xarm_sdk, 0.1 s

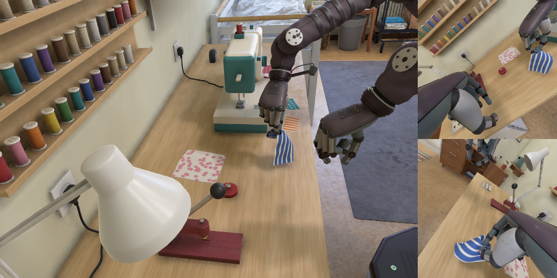R 674 -45 122, 0 0 -100, 25 97 0, 0, tips 15 35 139, 15 50 140, 7 37 65, -9 36 57, -23 35 52. L 544 202 203, 0 0 -100, -100 0 0, 8, tips 15 -24 139, 15 -60 141, 7 -35 80, -9 -32 70, -22 -32 62. Camera 677 841 674, 20 -81 -55, -98 -19 -8
right.set_servo_cartesian([673.7, -45.3, 122.5, -179.8, 0.1, 165.8])
right.set_gripper_position(0)
right.move_thumb(15.1, 35.2, 139.0)
right.move_index(15.2, 50.2, 139.6)
right.move_middle(7.2, 37.1, 65.4)
right.move_ring(-8.9, 36.4, 57.3)
right.move_little(-23.3, 35.4, 52.0)
left.set_servo_cartesian([543.8, 202.5, 203.3, -180.0, 0.0, -90.1])
left.set_gripper_position(61)
left.move_thumb(14.9, -24.2, 139.5)
left.move_index(15.2, -60.0, 140.6)
left.move_middle(6.8, -34.8, 80.1)
left.move_ring(-8.9, -31.8, 69.8)
left.move_little(-22.2, -32.0, 62.3)

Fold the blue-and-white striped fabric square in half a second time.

right.move_thumb(16.1, 41.0, 137.5)
right.move_index(16.1, 44.3, 137.4)
right.move_middle(7.1, 36.9, 65.8)
right.move_ring(-8.8, 36.1, 57.7)
right.move_little(-23.2, 35.1, 52.3)
left.set_servo_cartesian([544.0, 202.6, 203.1, -180.0, -0.1, -90.1])
left.move_thumb(14.4, -23.5, 139.7)
left.move_index(14.7, -59.3, 140.9)
left.move_middle(6.7, -35.5, 79.5)
left.move_ring(-8.9, -32.2, 69.5)
left.move_little(-22.2, -32.0, 62.4)
